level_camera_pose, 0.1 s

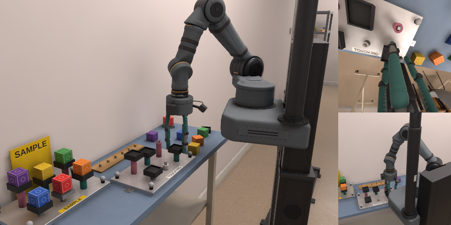R 39 473 1111, 0 100 0, -49 0 87, 64. Base. Camera 543, 0 29 96, 100 0 0
R510618528500600500451500587064 B500500500

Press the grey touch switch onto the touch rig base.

R510618528500600500451500587067
